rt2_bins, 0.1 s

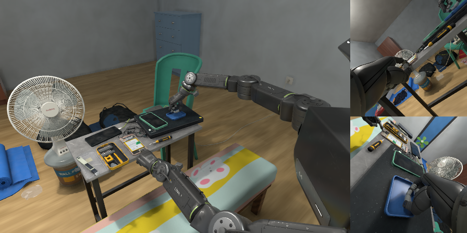R 542 -590 37, 0 0 -100, 92 38 0, 0, tips 15 33 91, 16 43 92, 6 37 54, -8 36 48, -18 35 44. L 628 -247 -19, 42 -41 -81, -59 56 -58, 0, tips 27 -66 79, 25 -92 102, 5 -34 54, -8 -31 50, -19 -32 46. Camera 416 414 602, 11 -86 -50, -99 -12 0

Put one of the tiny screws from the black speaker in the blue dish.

0 128 128 128 128 128 128 255 128 128 128 128 128 128 128 128 128 128 128 128 128 128 128 128 128 128 128 128 128 255 128 128 128 128 128 128 128 128 128 128 128 128 128 128 128
